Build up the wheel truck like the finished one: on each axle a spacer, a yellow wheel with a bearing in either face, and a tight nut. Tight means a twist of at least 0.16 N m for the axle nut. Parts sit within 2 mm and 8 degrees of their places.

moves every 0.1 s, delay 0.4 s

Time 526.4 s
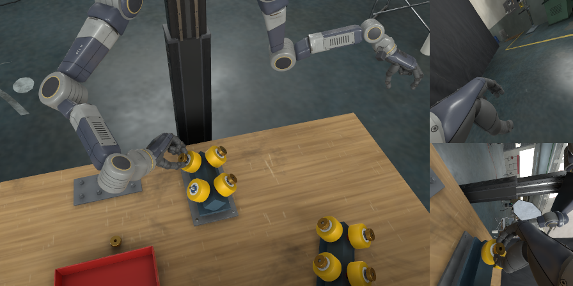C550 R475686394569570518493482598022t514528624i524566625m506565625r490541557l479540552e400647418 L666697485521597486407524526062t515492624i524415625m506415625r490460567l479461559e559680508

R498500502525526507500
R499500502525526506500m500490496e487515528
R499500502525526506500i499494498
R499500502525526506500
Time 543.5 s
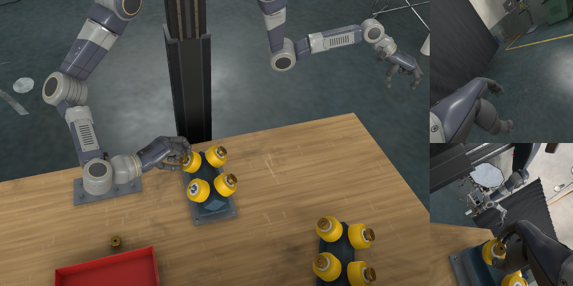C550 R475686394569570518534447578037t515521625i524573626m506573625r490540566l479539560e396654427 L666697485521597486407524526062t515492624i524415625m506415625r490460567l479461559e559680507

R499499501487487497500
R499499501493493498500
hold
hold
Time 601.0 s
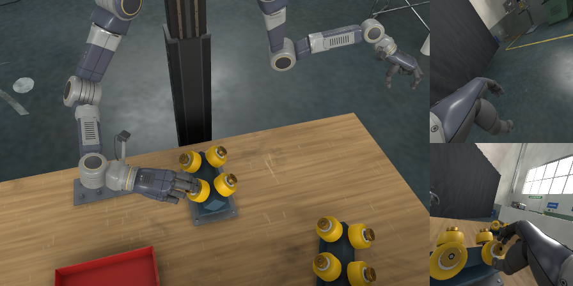C550 R481686370568571517573435477038t515520625i524573626m506573626r490540566l479539559e402666436 L666697485521597486407524526062t515492624i524415625m506415625r490460567l479461559e559680507

R498500501479478495500
R499500501486485497500
R499500501492492499500
hold
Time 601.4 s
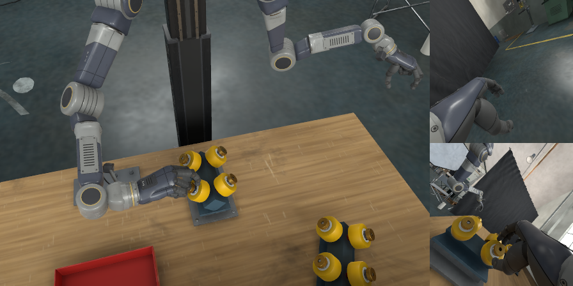C550 R481686370569570517562431538038t515520625i524573626m506573626r490540566l479539559e408657421 L666697485521597486407524526062t515492624i524415625m506415625r490460567l479461559e559680507

R498500502500499500500
Rt500501500i500498500m500498500
R499499501t500506500i500493500m500494500
hold
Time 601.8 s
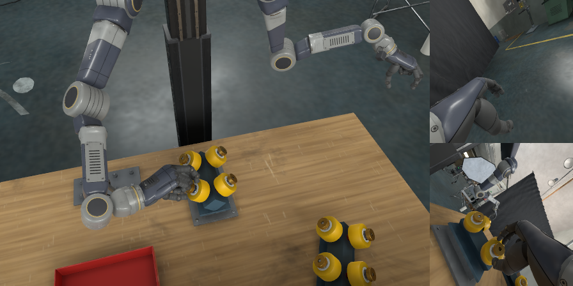C550 R481686370569570517549438561038t515520625i524573626m506573626r490540566l479539559e415650413 L666697485521597486407524526062t515492624i524415625m506415625r490460567l479461559e559680508

Rt500505500i500493500m500494500
Rt500505500i500493500m500494500
Rt500505500i500493500m500494500
Rt500501499i500497499m500498499
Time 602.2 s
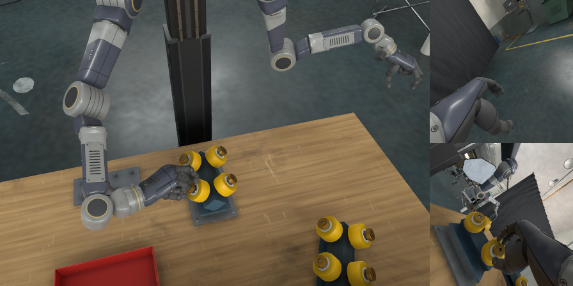C550 R481686370569570518548437561031t515523625i524569626m506569626r490540566l479539559e415650412 L666697485521597486407524526062t515492624i524415625m506415625r490460567l479461559e559680508

R499500501502502501500t501508498i499496498m500496498r500500499
R500501501505505501500t501515496i498493497m500493496r500500497l500500497
R499500501509510502500t502516496m500492497
R499500501515516504500t502512497i499494498m500493497r500500497e483514517
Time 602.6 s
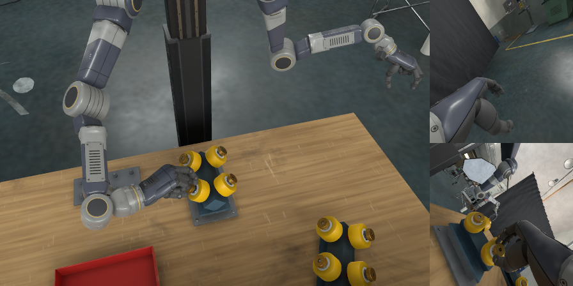C550 R481685370569570518548437561023t515526625i524563626m506565627r490540566l479539559e415650412 L666697485521597486407524526062t515492624i524415625m506415625r490460567l479461559e559680508

R499500501520521505500t502513497r500500497l501501498
R499500501523524506500t502514496i499493498m500492497l501501498
R499500501524526506500t502516496i498492498m500491497r500500497l501501498
R499500501525527506500t503516495i498491497m499490496r500500497l500500498e482518535
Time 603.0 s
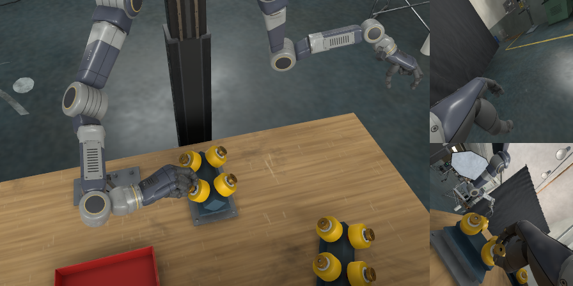C550 R481686370569571518559432543021t515527624i524563625m506565625r490540563l479539557e410654417 L666697485521597486407524526062t515492624i524415625m506415625r490460567l479461559e559680508

R499500501525526507500l500500498
R499500501525526507500r500501497l500500498
R499500501525527506500
R499500501525527506500
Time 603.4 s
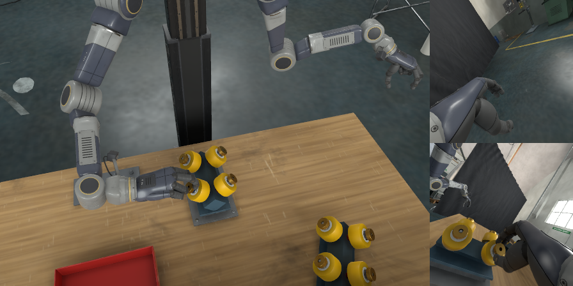C550 R481686370569571517572431498021t514528624i524563625m507565626r490540560l479540554e404661428 L666697485521597486407524526062t515492624i524415625m506415625r490460567l479461559e559680508

R499500501525526507500r500501499l500501499e484499517
R499500501524525507500
R499500501523524506500
R500500501523523506500r499501499e490491499
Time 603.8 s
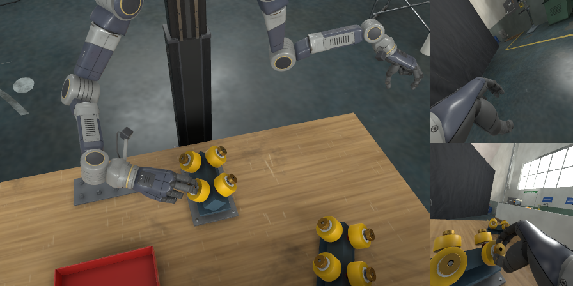C550 R481685370569571517564452440020t515528624i524563625m505565625r490541557l479540552e397668445 L666697485521597486407524526062t515492624i524415625m506415625r490460567l479461559e559680507

R500500501523523506500e505503500
R499500501523524506500e511507497
R499500502525526507500
R499499502526526507500
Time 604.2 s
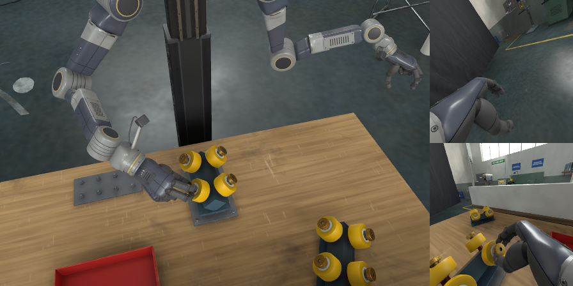C550 R481685370568571517538486409020t515528624i524563625m505565625r490542556l478541551e390664447 L666697485521597486407524526062t515492624i524415625m506415625r490460567l479461559e559680507

R500499501526526507500
R500500502526526507500
R500500503525526507500
R499500502526526507500e514484466
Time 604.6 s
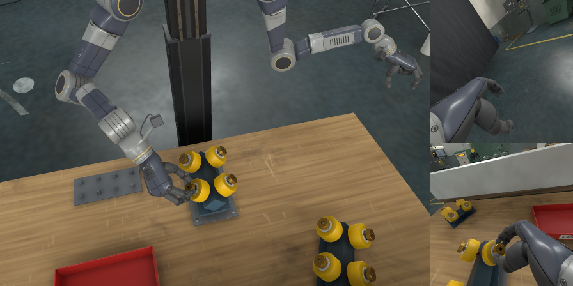C550 R481685370568571517501523403020t515529624i524563625m505565625r490542556l478541551e394666443 L666697485521597486407524526062t515492624i524415625m506415625r490460567l479461559e559680507

R499500502525525506500t501515496r500501500
R499500502523522506500e515483472
R500499502519518505500t500512497i499492498m501492497e512483476
R500500502513513503500t500511497
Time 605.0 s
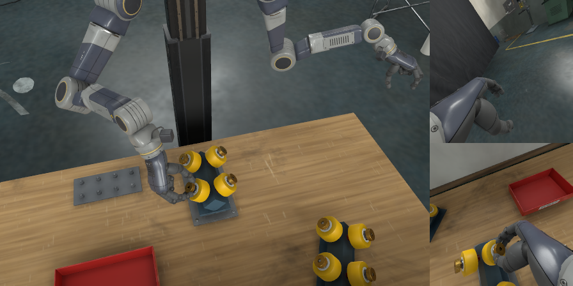C550 R481685370568571517461555426020t516529624i524563625m505565625r490542556l478541551e400661430 L666697485521597486407524526062t515492624i524415625m506415625r490460567l479461559e559680507

R500500503508508502500t500513497
R500499503504503501500t501516496i498491498m499491497
Rm499491497
Ri498491497
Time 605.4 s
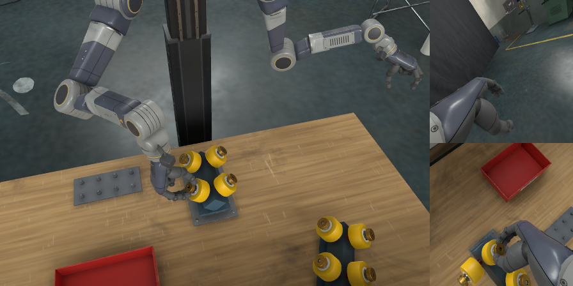C550 R481685370568571517440568458021t515528624i525563625m506565625r490543556l478541551e405655421 L666697485521597486407524526062t515492624i524415625m506415625r490460567l479461559e559680507

hold
hold
Rt501510497i498494498m500493497
Rt500502500i499499500m500498500
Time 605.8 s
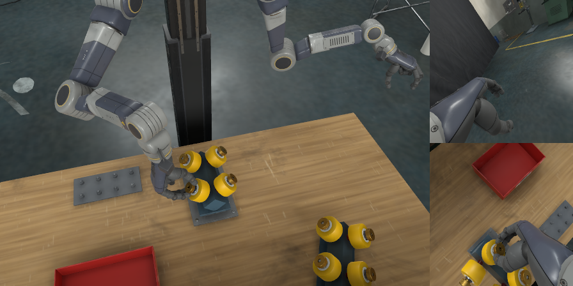C550 R481685370568571517438569463020t515529624i525563625m506565625r490543556l478541551e406654420 L666697485521597486407524526062t515492624i524415625m506415625r490460567l479461559e559680507

Rt500499500i500501500m500501500
Rt500498500i500502500m500502500
Rt500497500i500503500m500503500
Rt500495500i500506500m500505500r500500501l500500501
Rt500494500i499509499m500506499r500499502
Rr500498506l501498505
Ri499503500m500502500r500499504l500499503
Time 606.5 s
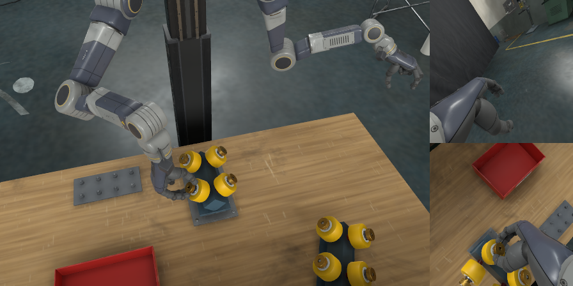C550 R481685370568571518438569463025t515527624i525566626m506567626r490543556l478541551e406654420 L666697485521597486407524526062t515492624i524415625m506415625r490460567l479461559e559680507

Rl501497504
R499500500499499500500i500498500r500500502l501498503
R499499500495495499500l501499503
R499499501490490497500r500500502
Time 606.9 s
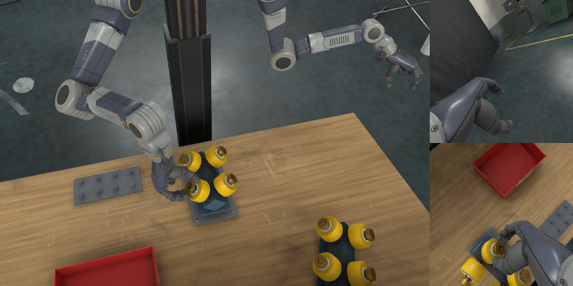C550 R482685371568571518438569462038t515521624i524575625m506573625r490541560l479540554e406654420 L666697485521597486407524526062t515492624i524415625m506415625r490460567l479461559e559680508

R498499502483483495500r500500502
R498500501477476494500r500500502l500500501e480512525
R498500501471470493500
R499500501468466491500r500500501l500500501e480517540
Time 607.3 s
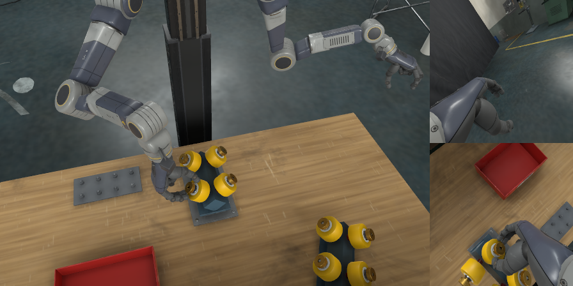C550 R482685370568571518441567455038t515520624i524573625m506573626r490541563l479538558e405656422 L666697485521597486407524526062t515492624i524415625m506415625r490460567l479461559e559680508

R499499501467466491500r500499501
R499499501468468492500e483506531
R499500502472472492500
R499500501476475493500
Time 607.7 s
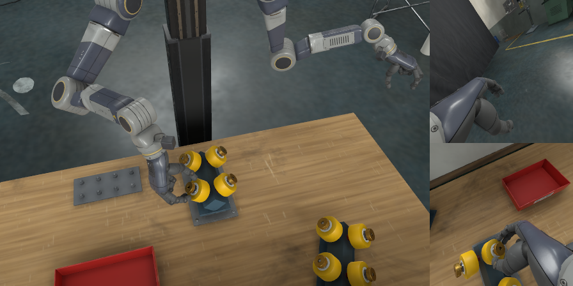C550 R481686371568571518474547416038t515520624i524573625m506573626r490541565l479538559e396662436 L666697485521597486407524526062t515492624i524415625m506415625r490460567l479461559e559680508

R499500500477477494500
R498500500477477494500
R498500501477477494500
R499500501477476494500
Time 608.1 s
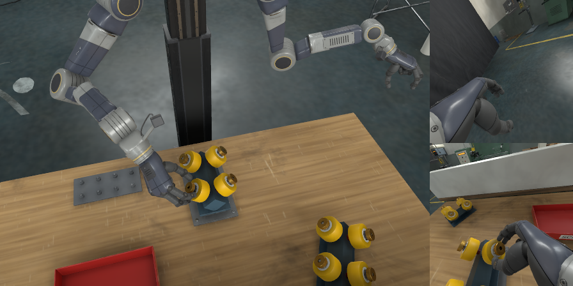C550 R481686371568571518521504402038t515520624i524573625m506573626r490540566l479539559e390664446 L666697485521597486407524526062t515492624i524415625m506415625r490460567l479461559e559680507

R499500501474472493500e526512490
R499500501470469492500
R500501501468467492500
R499500500466466492500
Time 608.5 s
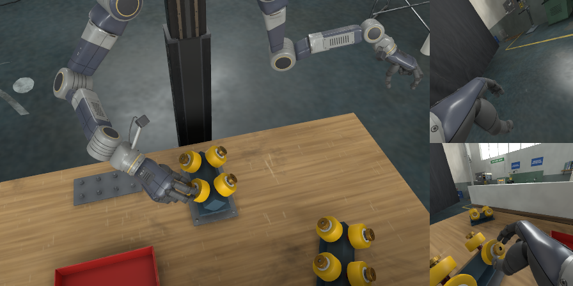C550 R481686370568571517552470420038t515520624i524573625m506573626r490540566l479539559e394667447 L666697485521597486407524526062t515492624i524415625m506415625r490460567l479461559e559680507

R499499500465465491500
R499499500466465491500
R499499500470469492500e520468455
R500499501474473493500
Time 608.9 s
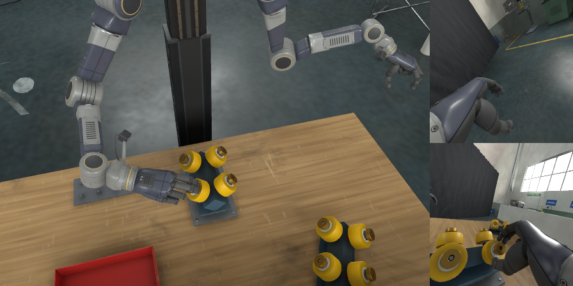C550 R481686370568571518573437473038t515520624i524573625m506573626r490540566l479539559e403666435 L666697485521597486407524526062t515492624i524415625m506415625r490460567l479461559e559680507

R499500501481480496500
R499500501488487497500
R499500501494494499500
R499500501498498500500
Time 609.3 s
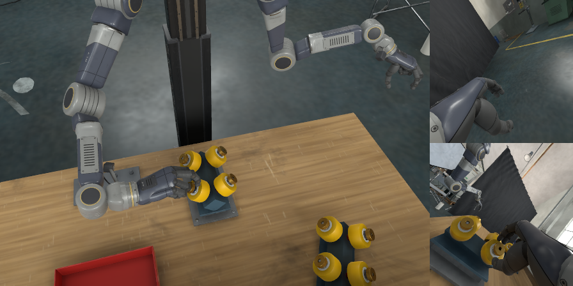C550 R481686370569570517563430535038t515520624i524573625m506573626r490540566l479539559e410656420 L666697485521597486407524526062t515492624i524415625m506415625r490460567l479461559e559680507

hold
Rt500503500i500497500m500496500
Rt500505500i500496500m500494500
Ri500496500
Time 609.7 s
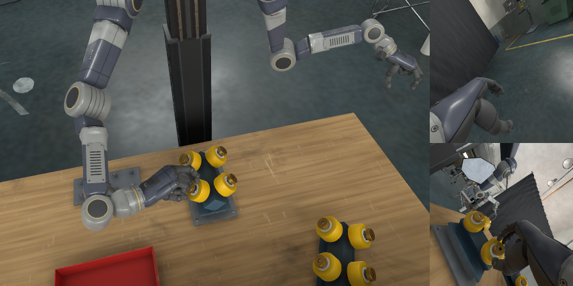C550 R481686370569570518549437561038t515520624i524573625m506573626r490540566l479539559e416650412 L666697485521597486407524526062t515492624i524415625m506415625r490460567l479461559e559680507

Rt500504500i500496500m500494499
Rt500504500i500496500m500494499
Ri500496500m500499500
Rt500504500i500496500
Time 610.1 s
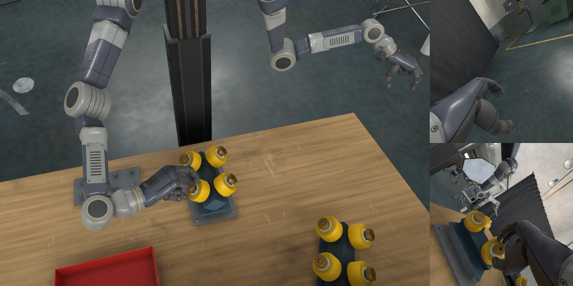C550 R481686370569570518548437561033t515522624i524570625m506570626r490540566l479539559e416650412 L666697485521597486407524526062t515492624i524415625m506415625r490460567l479461559e559680508

Rt500502500i500499500m500498500
Rt500508498i499497499m500494498r500500498l500501498
Rt501511497i499495498m500492497r500500497l501500497
hold
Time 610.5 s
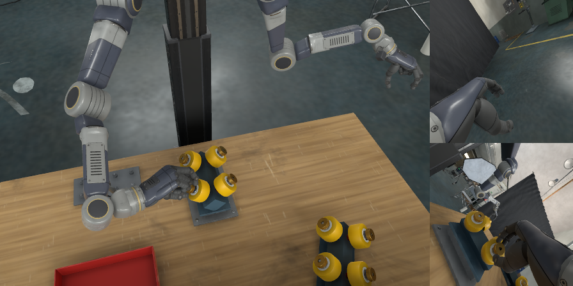C550 R481686370569570518548437561024t515527624i524566625m506567626r490540566l479539559e416650412 L666697485521597486407524526062t515492624i524415625m506415625r490460567l479461559e559680508

R499500501502503501500t501511497i499493498m500492497r500500497l501501497
R499499501506507502500r500500497l501500497
R498499501512512503500t501511497
R498499501517517504500t501513496i499493498m499491497r500500497l500500498
R498499501521522505500t501512497i499494499m499492497l500500498e479519526
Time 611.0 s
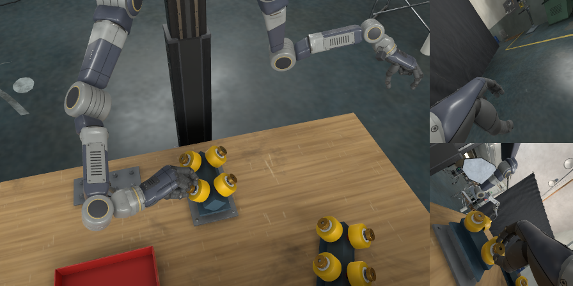C550 R481686370569571517550437559022t515529624i524566625m506566625r490540563l479539556e415650413 L666697485521597486407524526062t515492624i524415625m506415625r490460567l479461559e559680508

R498500501523525506500t502513496i499493498m499491497r500501497
R498499501524526506500t502515496i499492498m500490497l500501498
R499499501525527506500t502516496l500501499
R499500501526527506500r500501499e485516534
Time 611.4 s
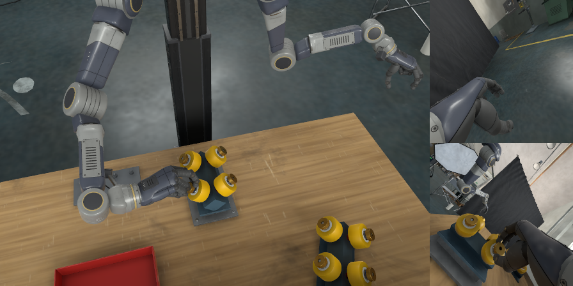C550 R481686370568571518565430528021t515529624i524565625m506565625r490540559l479539553e408657421 L666697485521597486407524526062t515492624i524415625m506415625r490460567l479461559e559680508

R499500501525526506500t502516495l500501499
R499499501525526507500
R499499501525526507500i498492498m499490496r499501499
R500499501525526506500e486500518
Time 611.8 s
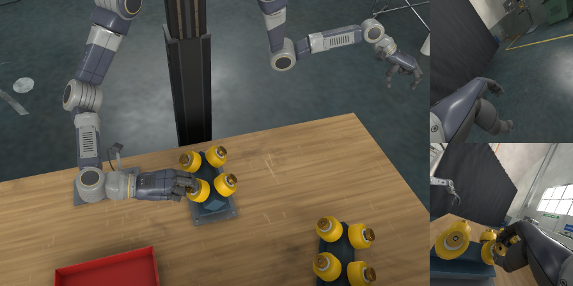C550 R481686370568571517572437473021t515529624i524565625m506565626r490541557l479540552e401666437 L666697485521597486407524526062t515492624i524415625m506415625r490460567l479461559e559680507

R500499501525526506500
R499499501524525506500
R500499501524525506500e492493499
R500499501524525506500
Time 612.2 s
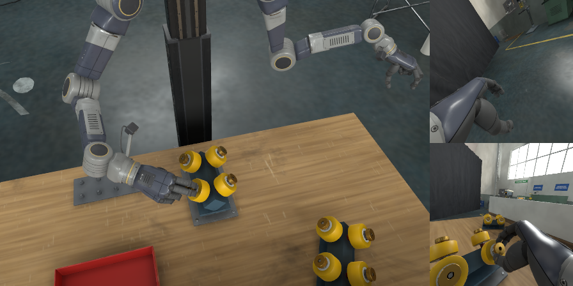C550 R481686370568571517557463427021t515529624i524565625m506565625r490542556l479541551e396668447 L666697485521597486407524526062t515492624i524415625m506415625r490460567l479461559e559680507

R500500501524525506500
R500500501524525506500
R499499501525526506500
R499499501526526506500
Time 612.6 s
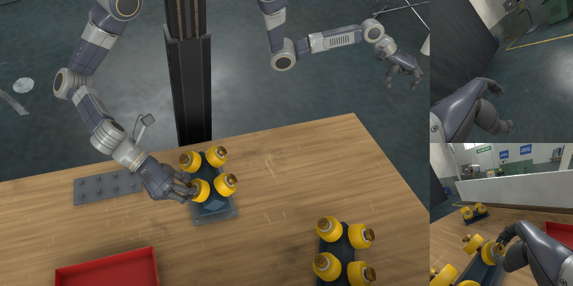C550 R481686370568571517526499403021t515529624i524565625m506565625r490542556l478541551e392665447 L666697485521597486407524526062t515492624i524415625m506415625r490460567l479461559e559680507

R500500501526526507500
R500500501526526507500t502513497i499494498m500492497r500501499l500501500e513485465
R499500501525526506500t502515496i499493498m500491497
R499500501524524506500t502516496i499492498
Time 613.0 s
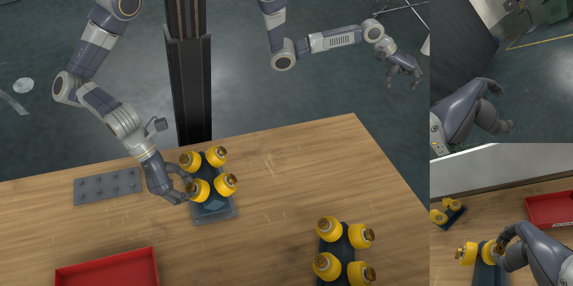C550 R481686370568571517486536408021t515529624i524565625m506565625r490542556l478541551e395663439 L666697485521597486407524526062t515492624i524415625m506415625r490460567l479461559e559680507

R500500501522522506500t502511498i499495499m500493498
R500500501516517504500t501511497
R500500501511511502500t502512496m500493497
R500500501506505501500t502514496i499494498m500492497
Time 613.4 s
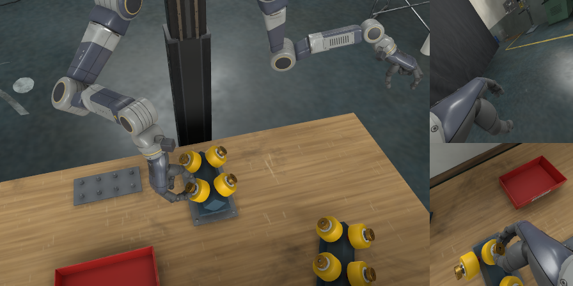C550 R481685370568571518451563440021t515529624i524565625m506564625r490543556l478542551e402657425 L666697485521597486407524526062t515492624i524415625m506415625r490460567l479461559e559680507

R500499501502502501500t501512497m500493497e501495496
Rt501511497i499495498
hold
Ri499495499
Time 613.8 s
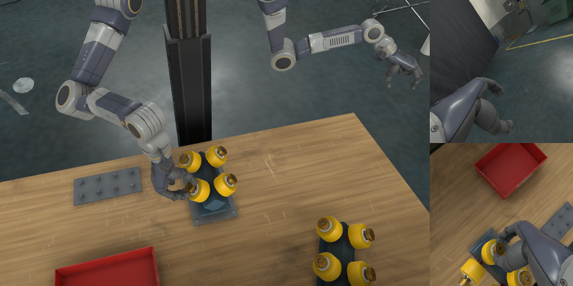C550 R482685370568571518438569462021t515528624i524565625m506564625r490543556l478542551e407655420 L666697485521597486407524526062t515492624i524415625m506415625r490460567l479461559e559680507

Rt500505499i500498500m500497499
Rt500499500i500500501m500500501
Rt500498500i500501500m500501500
R500500501t500497500i500503500m500503500
Rt500496500i500504499m500504499
Rt500495500i500506499m500507499r500499502l500499502
Ri500504500r500499504l500499503
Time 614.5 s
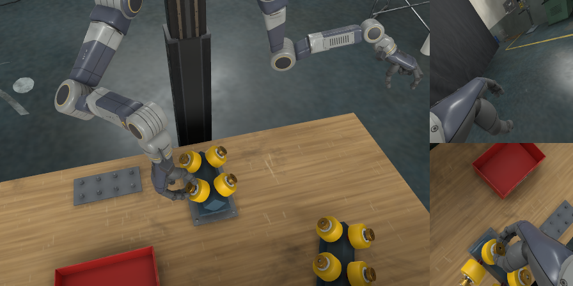C550 R482685370568571518438569463024t515527624i524566626m506566626r490543556l478542551e406654419 L666697485521597486407524526062t515492624i524415625m506415625r490460567l479461559e559680507

Rt500497500m500503500r500497505l501498506
Rr500499506l501499503
Ri500501500
R499499501497497499500r500500504l500500502
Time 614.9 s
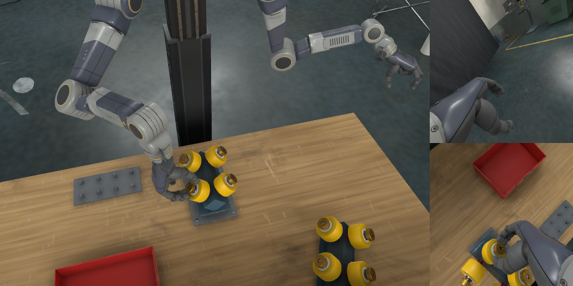C550 R482685370568571518438569463035t515522624i524572625m506573625r490542558l478541552e406654419 L666697485521597486407524526062t515492624i524415625m506415625r490460567l479461559e559680507

R499499501494493498500
R498499502488487497500r500500502
R498500501480480495500l500500502
R499500501474473493500r500500501e479514529
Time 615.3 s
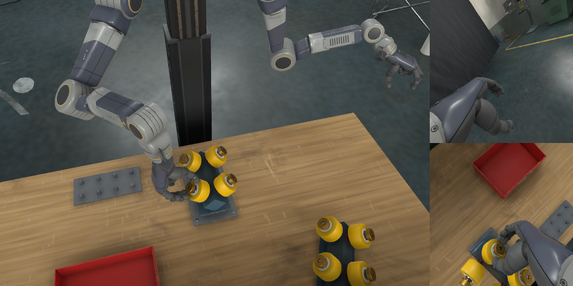C550 R482685370568571518439568460037t515521624i524573625m506573625r490540564l478540556e406654420 L666697485521597486407524526062t515492624i524415625m506415625r490460567l479461559e559680507

R499499501469468492500
R499499501467467491500l501499501
R499499502468467491500e483512538
R498499502470469492500e481501527
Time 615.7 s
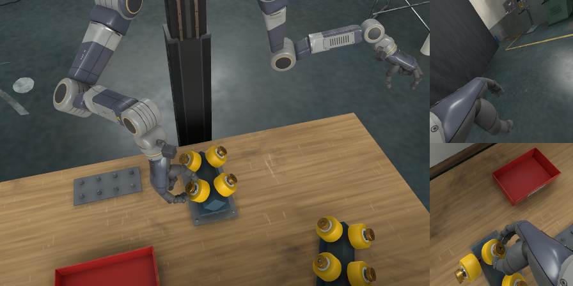C550 R482686370568571518460556427037t515521624i524573625m506573625r490540566l478540559e399659429 L666697485521597486407524526062t515492624i524415625m506415625r490460567l479461559e559680507

R498500501474473493500
R498500500477476493500
R498500500477477493500
R499500500477477494500
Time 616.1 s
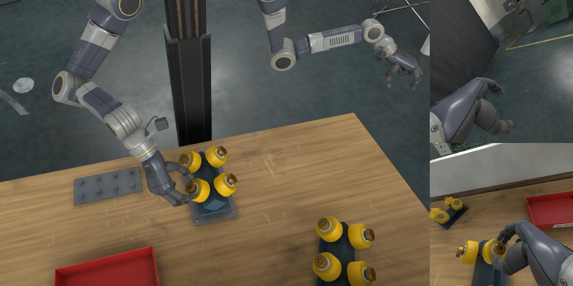C550 R481685371568571518510515402037t515521624i524573625m506573625r490540566l479539560e391664444 L666697485521597486407524526062t515492624i524415625m506415625r490460567l479461559e559680508

R499500500477477494500
R499500500475475494500e522514496
R499500501472471493500e527512487
R500500502469468492500
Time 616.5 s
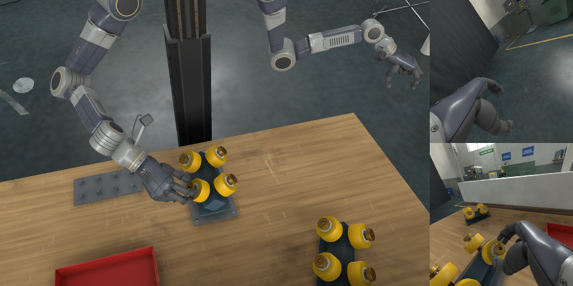C550 R481686371568571518544479413037t515521624i524573625m506573625r490540566l479539560e391665448 L666697485521597486407524526062t515492624i524415625m506415625r490460567l479461559e559680507

R500501501467466491500
R499500500466465491500
R499500500466465491500
R500500501467467492500e519469453
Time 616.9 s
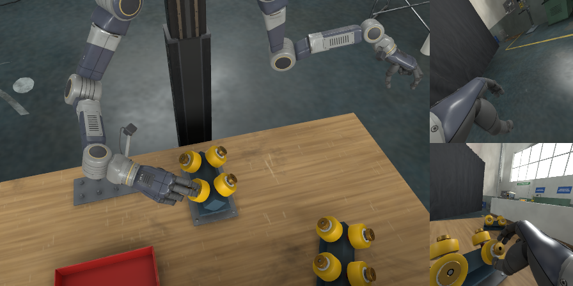C550 R481686370568571518570444455037t515521624i524573625m506573625r490540566l479539560e401669442 L666697485521597486407524526062t515492624i524415625m506415625r490460567l479461559e559680507

R500499501471470493500
R498499501477476494500
R499500502484483496500
R499500501490490498500
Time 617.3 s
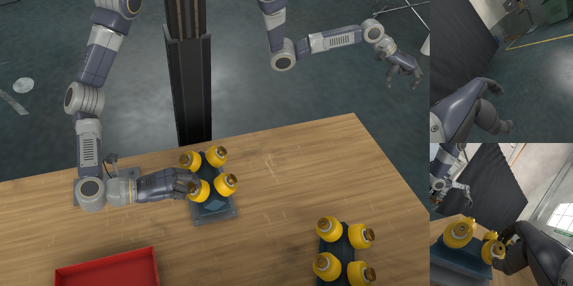C550 R481686370569570517568429518037t515521624i524573625m506573625r490540566l479539560e406662427 L666697485521597486407524526062t515492624i524415625m506415625r490460567l479461559e559680507

hold
R499500501499499500500
Rt500502500i500498500m500498500
Rt500504500i500496500m500495500
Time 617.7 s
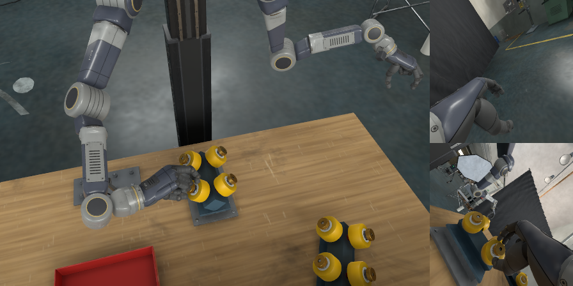C550 R481686370569570518550436559037t515521624i524573625m506573625r490540566l479539560e415651414 L666697485521597486407524526062t515492624i524415625m506415625r490460567l479461559e559680507

Ri500496500
Rt500504500i500496500m500495500
Rt500503500i500496500m500495500
Rt500503500i500496500m500495500
Rt500503500i500496500m501500500
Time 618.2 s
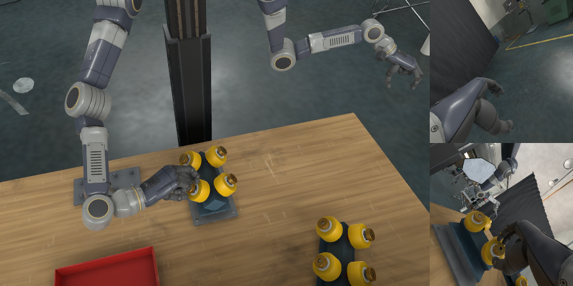C550 R481686370569570518548437561034t515522624i524572625m506571625r490540566l479539560e416650413 L666697485521597486407524526062t515492624i524415625m506415625r490460567l479461559e559680507

Rt500499500i500496500
Rt500499500i499500500m500499499
R499499501502502501500t500506499i499498500m499495499r500500499l500500499
R499499501505506502500t501512497i499495498m499492498r500500497l500500497
R499499501511512503500t501511497m500494498l501500497e487509511
R499500501516517504500t501511497i500494498m500493497r500500497
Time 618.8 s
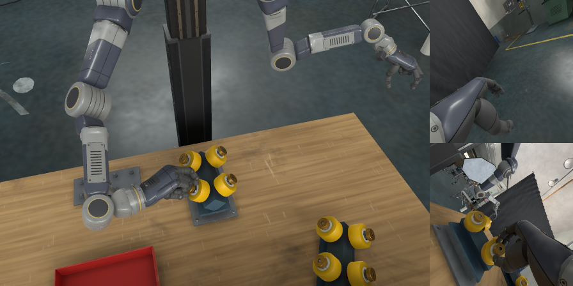C550 R481686370569570518549437561025t515526624i524565626m507567626r490540566l479539560e416650413 L666697485521597486407524526062t515492624i524415625m506415625r490460567l479461559e559680507

R498500501520521505500t501511497r500500497l501501498
R498499501524525505500t501513497i499494498m500492497l500500498
R498499501525526506500t502514496i498493498m500491497r500500497l500500498e480522534
R498499501525526506500t502515496r500500497l500500498
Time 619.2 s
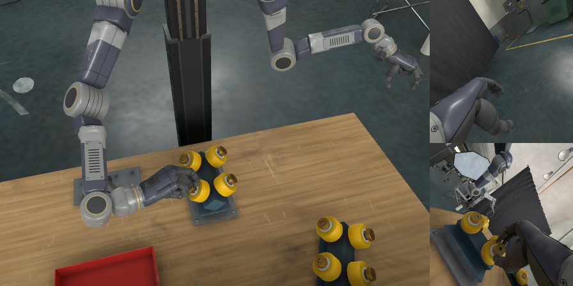C550 R481686370568571517556434550022t515527624i524565625m506565625r490540564l479539557e413653415 L666697485521597486407524526062t515492624i524415625m506415625r490460567l479461559e559680507

R498500501525526506500l500501498
R499500501525527506500r500501497l500501498
R499499501525527507500e488508530
R499499501525526507500
